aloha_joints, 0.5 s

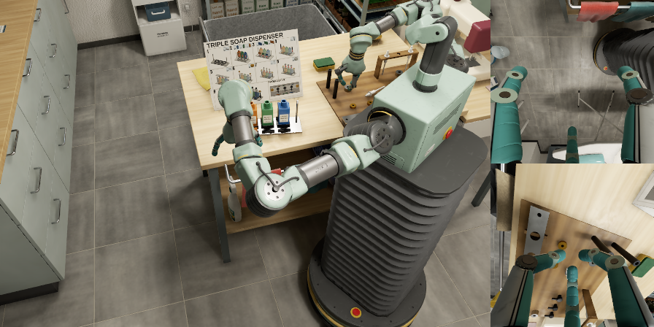R joints 100 52 -107 127 -127 97 -95, 419 -246 145, 11 -6 -99, 77 -62 12, 24, tips 0 -20 146, 17 10 146, -17 10 146. L joints 136 85 -108 115 -135 150 -119, 319 466 316, 0 0 -100, 0 -100 0, 142, tips 0 82 147, 71 -41 147, -71 -41 147. Torso joints 433. Base. Camera -341 1022 1231, 51 -44 -74, -69 -72 -4
[2.382, 1.483, -1.888, 2.013, -2.362, 2.615, -2.068, 1.00, 0.000, 0.082, 0.147, 0.071, -0.041, 0.147, -0.071, -0.041, 0.147, 1.752, 0.905, -1.868, 2.213, -2.212, 1.692, -1.663, 0.17, 0.000, -0.020, 0.146, 0.017, 0.010, 0.146, -0.017, 0.010, 0.146, 0.433, 0.000, 0.000, 0.000]

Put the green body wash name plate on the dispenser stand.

[2.380, 1.482, -1.889, 2.010, -2.361, 2.611, -2.068, 1.00, 0.000, 0.082, 0.147, 0.071, -0.041, 0.147, -0.071, -0.041, 0.147, 1.764, 1.183, -1.952, 2.310, -2.245, 1.657, -1.870, 0.17, 0.000, -0.020, 0.146, 0.017, 0.010, 0.146, -0.017, 0.010, 0.146, 0.433, 0.000, 0.000, 0.000]
